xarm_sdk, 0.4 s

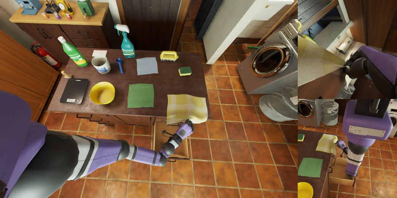R 468 182 598, 56 63 -53, 36 40 84, 0, tips 15 42 123, 18 52 120, 4 48 123, -13 48 120, -28 49 106. Base. Camera 197 56 1308, -2 36 -93, 100 6 0
arm.set_servo_cartesian([467.6, 181.6, 598.3, 122.3, 0.0, 138.1])
arm.set_gripper_position(0)
arm.move_thumb(15.2, 42.1, 122.5)
arm.move_index(18.4, 52.2, 120.1)
arm.move_middle(3.6, 48.2, 122.8)
arm.move_ring(-12.6, 48.0, 119.5)
arm.move_little(-27.7, 49.4, 105.9)
base.move(0.0, 0.0, 0.0)

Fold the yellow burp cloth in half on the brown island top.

arm.set_servo_cartesian([468.4, 184.8, 608.5, 126.2, 3.9, 138.2])
arm.move_thumb(18.6, 67.0, 110.2)
arm.move_index(19.7, 38.9, 115.3)
arm.move_middle(4.2, 41.7, 119.6)
arm.move_ring(-12.6, 47.9, 119.5)
arm.move_little(-27.6, 49.4, 105.9)
